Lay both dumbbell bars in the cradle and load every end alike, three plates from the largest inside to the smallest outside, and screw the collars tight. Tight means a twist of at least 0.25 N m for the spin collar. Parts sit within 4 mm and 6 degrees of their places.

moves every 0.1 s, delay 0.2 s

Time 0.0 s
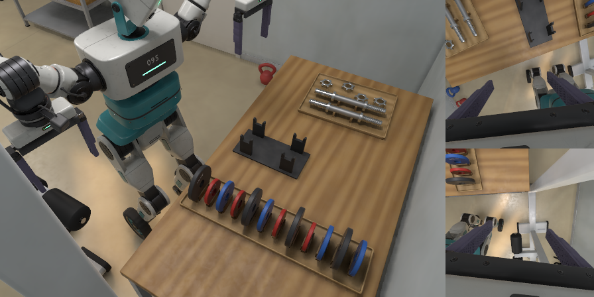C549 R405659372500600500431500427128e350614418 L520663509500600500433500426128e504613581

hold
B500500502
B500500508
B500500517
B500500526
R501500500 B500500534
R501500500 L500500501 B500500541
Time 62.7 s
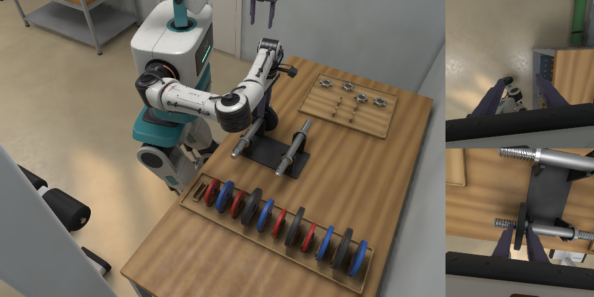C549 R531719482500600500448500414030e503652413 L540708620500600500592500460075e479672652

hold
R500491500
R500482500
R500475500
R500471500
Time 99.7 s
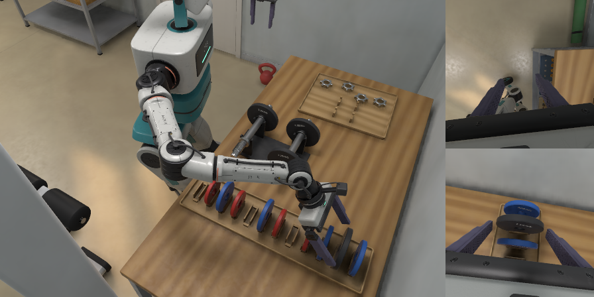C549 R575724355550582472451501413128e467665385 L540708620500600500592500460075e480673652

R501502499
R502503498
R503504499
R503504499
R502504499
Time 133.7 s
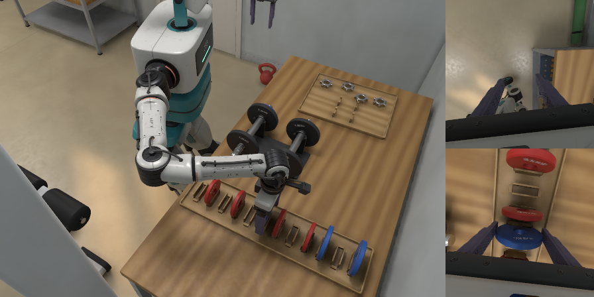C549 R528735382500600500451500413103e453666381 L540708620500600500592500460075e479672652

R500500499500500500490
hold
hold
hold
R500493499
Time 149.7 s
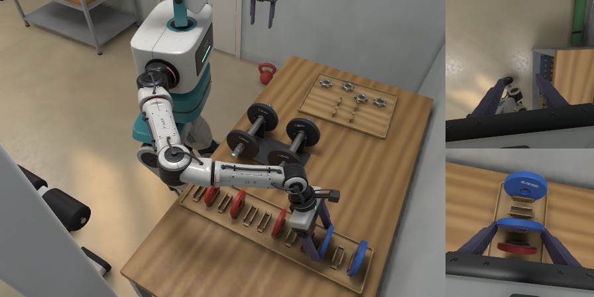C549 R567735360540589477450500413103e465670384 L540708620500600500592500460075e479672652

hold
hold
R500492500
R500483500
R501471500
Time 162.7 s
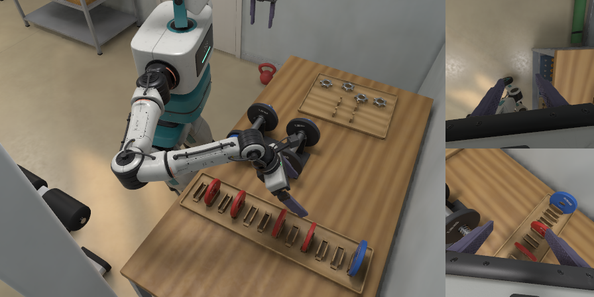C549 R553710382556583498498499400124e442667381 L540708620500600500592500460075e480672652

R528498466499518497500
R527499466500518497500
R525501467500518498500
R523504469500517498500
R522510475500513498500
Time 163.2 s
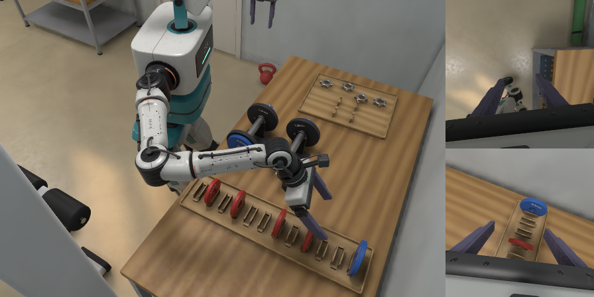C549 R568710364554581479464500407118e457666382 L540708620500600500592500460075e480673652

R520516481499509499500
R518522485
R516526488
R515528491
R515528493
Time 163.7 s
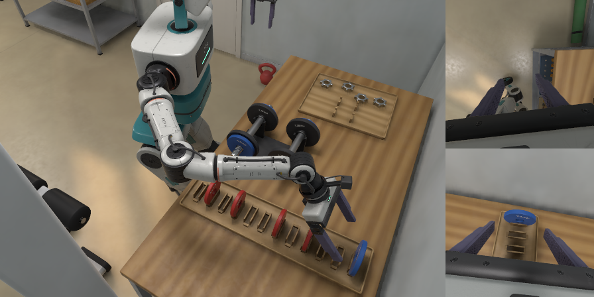C549 R579719353552580471451500413118e470669386 L540708620500600500592500460075e480673652

R513524494
R511519494e513503506
R508514495e510503505 Le499498500
R506510496e509505504
R505510497
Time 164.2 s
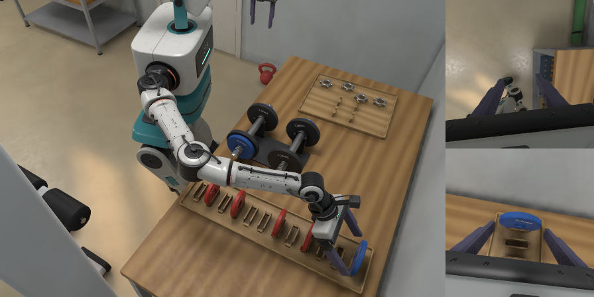C549 R585731349552580471451500413118e478673389 L540708620500600500592500460075e480673652

R505508496
R504504498
hold
hold
R499500500500500500460
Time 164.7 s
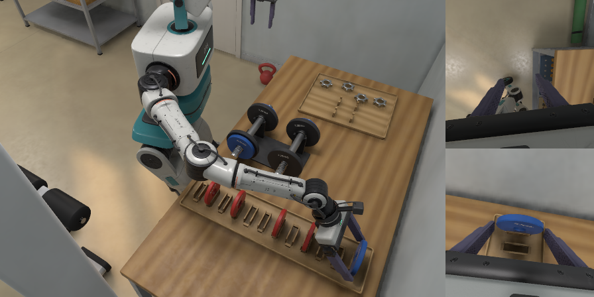C549 R588735348552580471451500413118e481675391 L540708620500600500592500460075e480673652

R499501500500500500460
R500500500500500500460
R500500500500500500460
R500500499500501500490
R500500499500501500490
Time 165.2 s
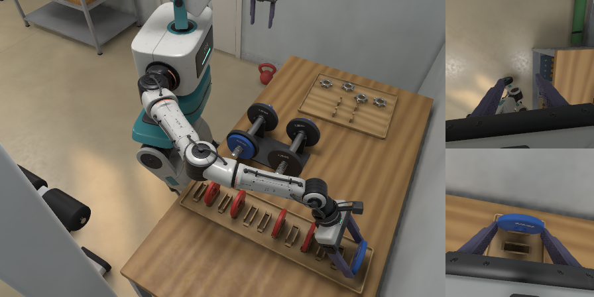C549 R588735348552580471451500413103e481675391 L540708620500600500592500460075e480673652

R499500499500500500490
hold
hold
hold
R500492499e500493500 Le497494500
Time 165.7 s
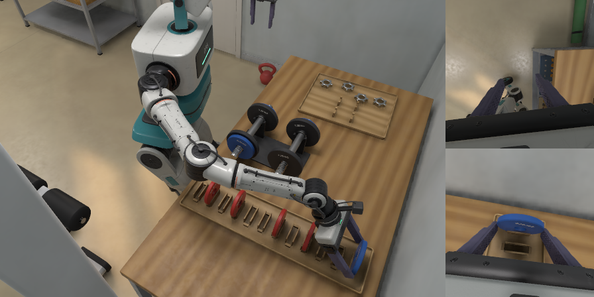C549 R588735348552580471451500413103e481675391 L540708620500600500592500460075e480673652

R500483499
R501471499
R502464502
R501459502
R500460502
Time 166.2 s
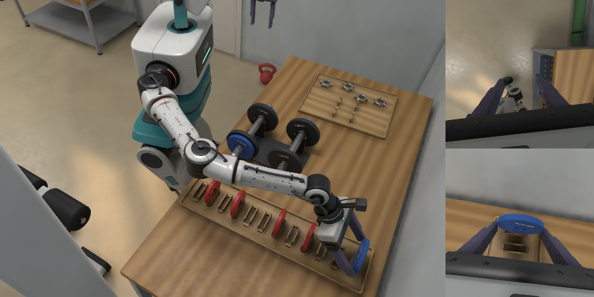C549 R587726348551581471450500413103e481670391 L540708620500600500592500460075e479672652

R497464504
R494468507499497499500
R489477511499491499500
R485486516500486499500e475496487
R483494520500483499500e472499487 Le500500500
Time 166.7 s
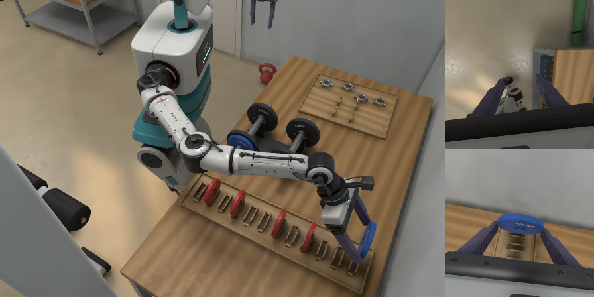C549 R585709351554580474456500410103e477664389 L540708620500600500592500460075e479672652

R482497524500482499500
R479498525500482500500
R478496525501482500500
R478498524501482500500
R479499525500481499500
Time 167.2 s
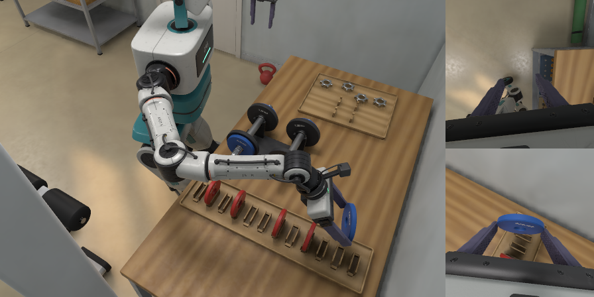C549 R574708363559581494489500401103e462666383 L540708620500600500592500460075e479672652

R478499526500481499500
R478498526500482499500
R478498525501482500500
R478498525501482500500
R478497524500482499500
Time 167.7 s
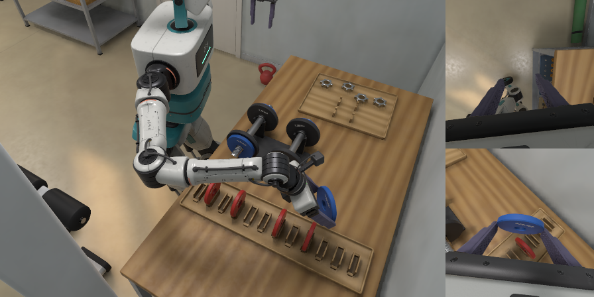C549 R563708377558580515524501403103e451668381 L540708620500600500592500460075e479672652

R476497524500482499500
R475497525501481500500
R476497524501481500500
R476497523500482500500
R476498523500482500500e490497500
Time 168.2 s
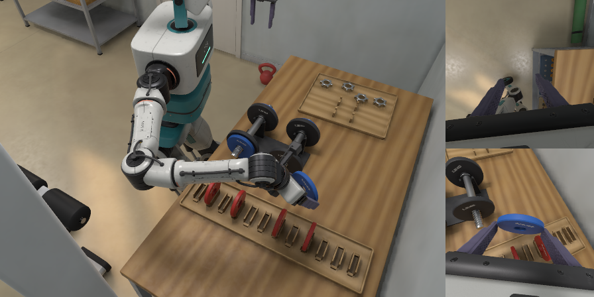C549 R550708390549580534557501418103e444669381 L540708620500600500592500460075e479672652

R476500522501482500500 Le500500500
R478501521501482500500
R482504519501483500500
R486506516501486499500
R490516514501491500500
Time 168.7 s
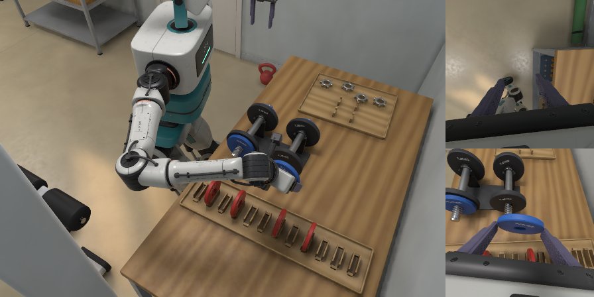C549 R538709402534580549581501442103e442669380 L540708620500600500592500460075e479672652

R494524512500497500500
R498527509e493500500
R500526505
R501522503
R500517503
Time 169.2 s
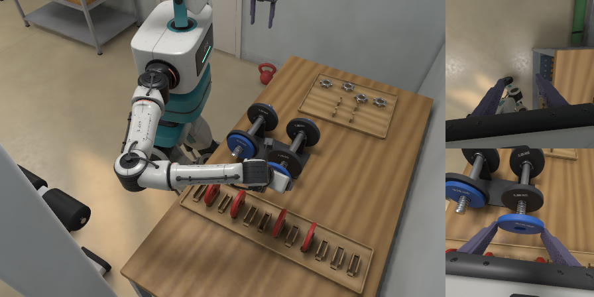C549 R536723408530580551586501448103e440670381 L540708620500600500592500460075e479671652

R500507501
hold
hold
hold
hold
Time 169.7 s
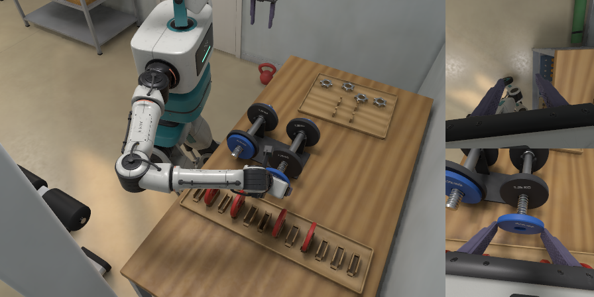C549 R536728409530580551586501448103e440671381 L540708620500600500592500460075e479671652

R500498501501500499500
hold
R500499502
R501499504
R502499505
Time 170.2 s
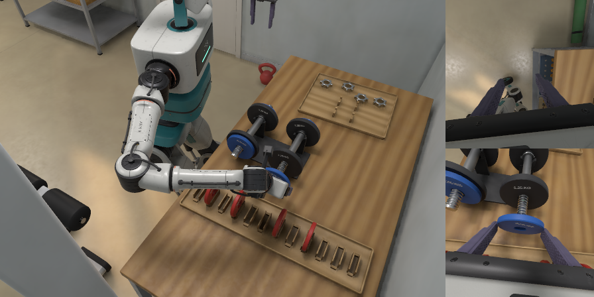C549 R536728409531580552586501448103e440671381 L540708620500600500592500460075e479671652

R502499505
R502498505
R502497505
R503497505
R503497505
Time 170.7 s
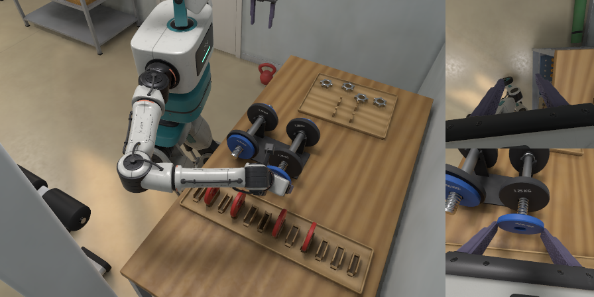C549 R537729412531580552586501448103e441672381 L540708620500600500592500460075e479671652

R502497505
R502498506
R503498506
R503498506
R502498505
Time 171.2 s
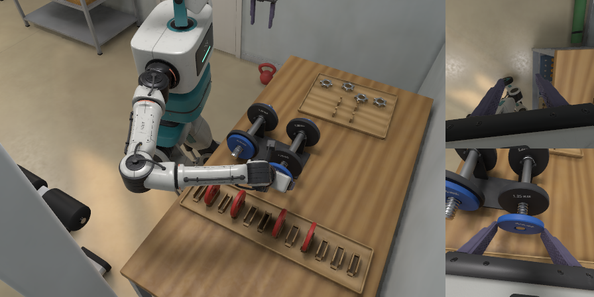C549 R539728415531580552586500448103e443672381 L540708620500600500592500460075e479671652

R502499504
R502499504
R502498505
R502498505
R503498505
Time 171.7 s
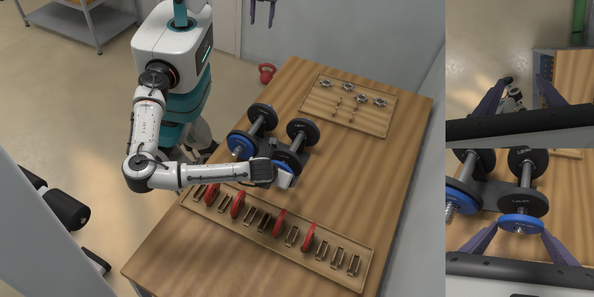C549 R541728417531580552586500448103e444672381 L540708620500600500592500460075e479671652

R503498505
R503498505
R502498505
R502498505
R502498505
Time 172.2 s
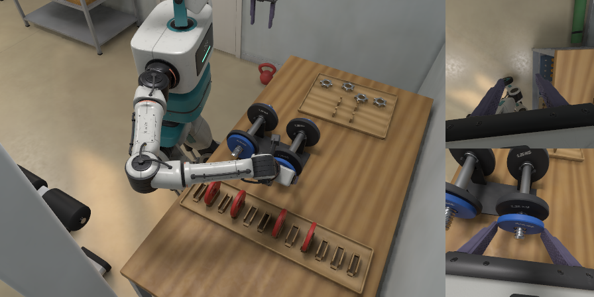C549 R542728420531580552586501448103e446673381 L540708620500600500592500460075e479671652

R502499505
R502499505
R503499505
R503499505
R503499505
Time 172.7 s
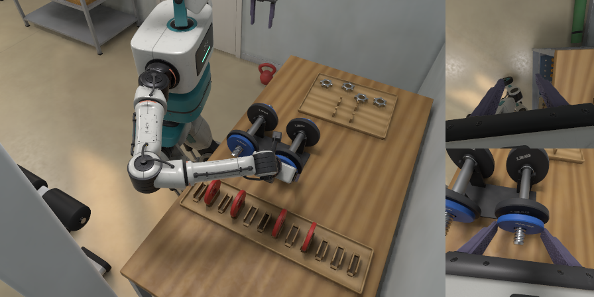C549 R544728423531580552586500448103e448673381 L540708620500600500592500460075e479671652

R502499505e504497500
R502499504
hold
hold
hold
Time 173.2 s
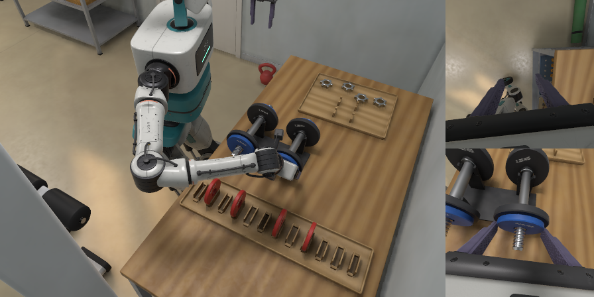C549 R545728424531580552586500448103e449672381 L540708620500600500592500460075e479671652

hold
R500498500
hold
hold
hold
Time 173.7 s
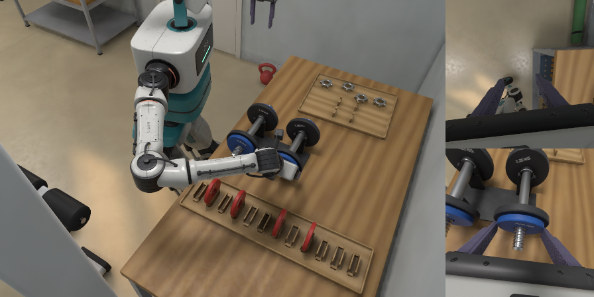C549 R545728424531580552586501448103e449672381 L540708620500600500592500460075e479671652

R500500501500500500514
R500500501500500500513
hold
hold
hold
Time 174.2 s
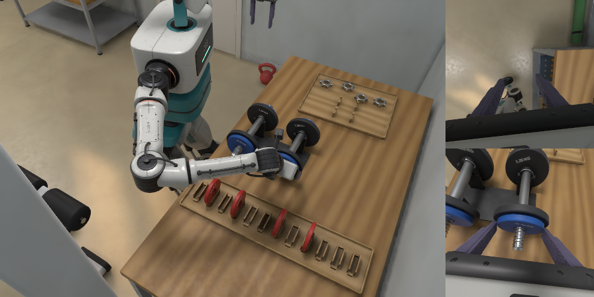C549 R545728424531580551586500448116e449672381 L540708620500600500592500460075e479671652

hold
hold
hold
hold
hold
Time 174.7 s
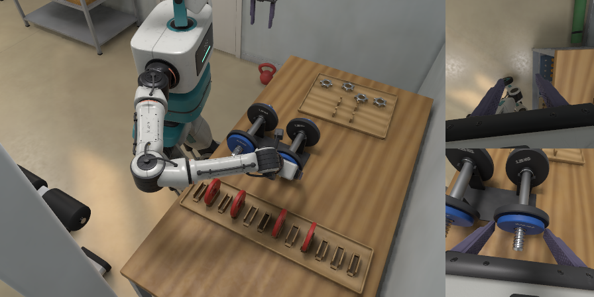C549 R545728425531580551586501448116e449672381 L540708620500600500592500460075e479671652

hold
R498495496
R496490493
R494487490
R493485488
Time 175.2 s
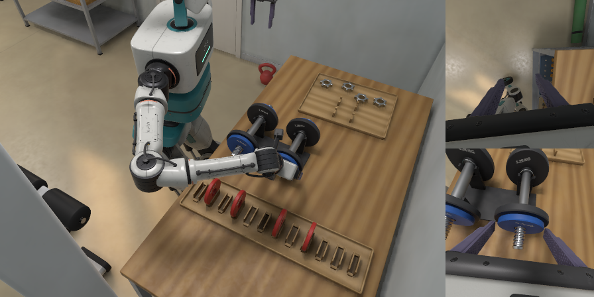C549 R544726423531580552586501448116e448672381 L540708620500600500592500460075e479671652

R492480486
R491476483500501500487
R493480481500504501500
R497487482500508501500
R501493483500513502500
